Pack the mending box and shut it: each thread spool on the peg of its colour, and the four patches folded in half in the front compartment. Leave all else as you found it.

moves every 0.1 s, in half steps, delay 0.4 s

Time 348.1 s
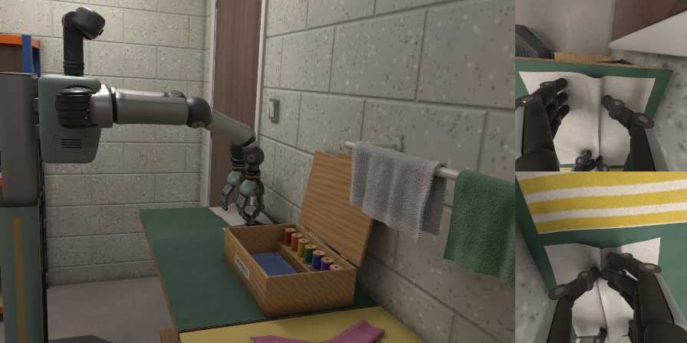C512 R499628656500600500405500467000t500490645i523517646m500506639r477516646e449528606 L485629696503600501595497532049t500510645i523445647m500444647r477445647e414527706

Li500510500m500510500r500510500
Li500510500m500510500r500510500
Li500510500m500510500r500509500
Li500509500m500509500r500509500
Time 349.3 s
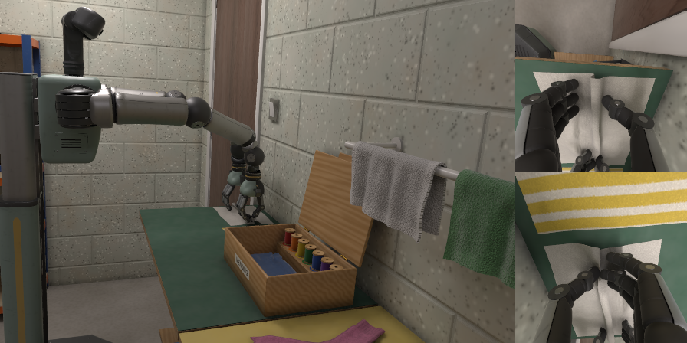C512 R499628656500600500405500467000t500490645i523517646m500506639r477516646e449528606 L485629696502600501595497532034t500510645i523460647m500459647r477459647e414527706

hold
hold
L500502502500500500500
hold
L500502500500500502500
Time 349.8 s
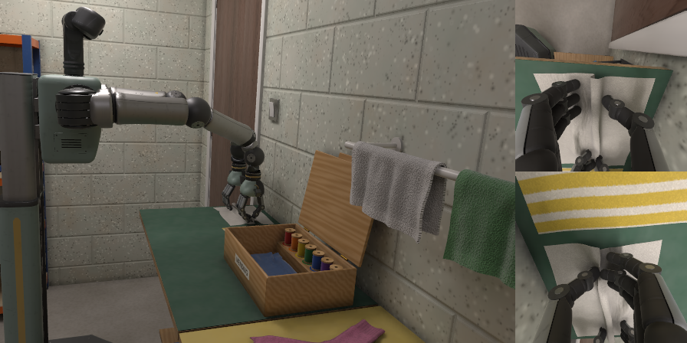C512 R499628656500600500405500467000t500490645i523517646m500506639r477516646e449528606 L485629696503600501595497532033t500510645i523461646m500460647r477462647e414527706

L500502500499500504500
hold
hold
hold
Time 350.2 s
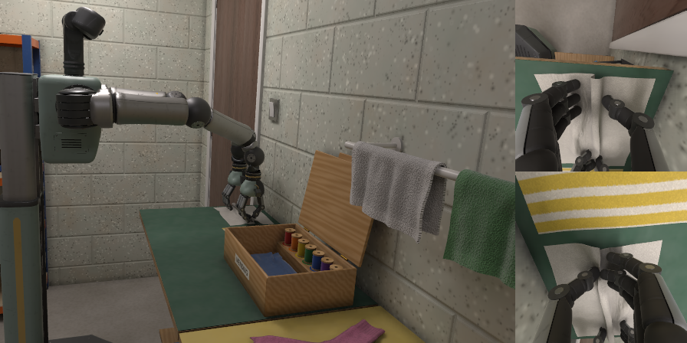C512 R499628656500600500405500467000t500490645i523517646m500506639r477516646e449528606 L485630696501600501595498532032t500510645i523461646m500461647r477462647e415528704

Lt500499500
Lt500498499i500504500m500504500r500503500
Lt500496498i500507500m500507500r500507500
hold
Li500507500m500507500r500507500
